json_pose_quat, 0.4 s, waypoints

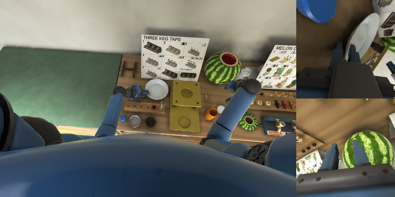R 516 -452 150, 45 -16 -88, 38 92 3, 36. L 498 58 26, 37 -65 -67, 33 -58 74, 18. Base. Camera 89 6 864, 40 4 -91, 9 -100 0
{"right": {"position": [0.516, -0.452, 0.150], "rotation": [0.245, 0.194, 0.949, -0.033], "gripper": 0.036}, "left": {"position": [0.498, 0.058, 0.026], "rotation": [0.393, 0.884, 0.233, 0.103], "gripper": 0.018}, "base": [0.000, 0.000, 0.000]}

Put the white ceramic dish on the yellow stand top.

{"right": {"position": [0.516, -0.451, 0.149]}, "left": {"position": [0.498, 0.059, 0.026], "gripper": 0.000}}
